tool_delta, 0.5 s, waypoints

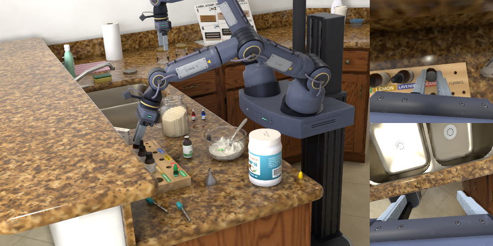R -139 493 2286, 0 100 0, -24 0 97, 110. L -210 639 1499, -41 91 -10, -22 1 97, 20. Base. Camera 732, -3 37 93, 100 7 0

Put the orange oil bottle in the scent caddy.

R500500500 L500499502500500500518 B500500500
